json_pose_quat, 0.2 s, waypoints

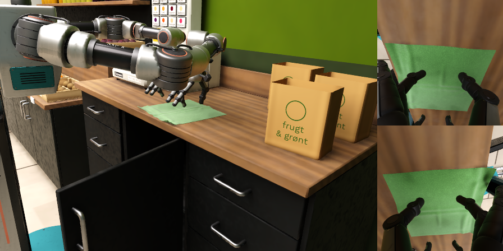R 593 -214 944, -3 6 -100, -99 -11 2, 65, tips 0 -42 145, 23 103 129, 0 41 146, -23 103 129. L 577 -37 944, 0 -6 -100, 99 10 -1, 66, tips 0 47 145, 23 -101 131, 0 -37 146, -23 -102 130. Base. Camera 6 -1209 1264, 47 82 -34, 87 -49 2
{"right": {"position": [0.593, -0.214, 0.944], "rotation": [0.012, -0.745, 0.667, 0.028], "gripper": 0.065, "thumb": [0.000, -0.042, 0.145], "index": [0.023, 0.103, 0.129], "middle": [0.000, 0.041, 0.146], "ring": [-0.023, 0.103, 0.129]}, "left": {"position": [0.577, -0.037, 0.944], "rotation": [0.018, 0.670, 0.742, -0.022], "gripper": 0.066, "thumb": [0.000, 0.047, 0.145], "index": [0.023, -0.101, 0.131], "middle": [0.000, -0.037, 0.146], "ring": [-0.023, -0.102, 0.130]}, "base": [0.000, 0.000, 0.000]}

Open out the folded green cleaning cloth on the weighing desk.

{"right": {"position": [0.598, -0.212, 0.944], "rotation": [0.013, -0.743, 0.669, 0.024], "gripper": 0.066, "thumb": [0.000, -0.043, 0.145], "index": [0.023, 0.103, 0.128], "middle": [0.000, 0.040, 0.146], "ring": [-0.023, 0.103, 0.128]}, "left": {"position": [0.580, -0.038, 0.945], "rotation": [0.019, 0.669, 0.742, -0.020], "gripper": 0.067, "thumb": [0.000, 0.043, 0.145], "index": [0.023, -0.102, 0.129], "middle": [0.000, -0.041, 0.146], "ring": [-0.023, -0.103, 0.130]}}
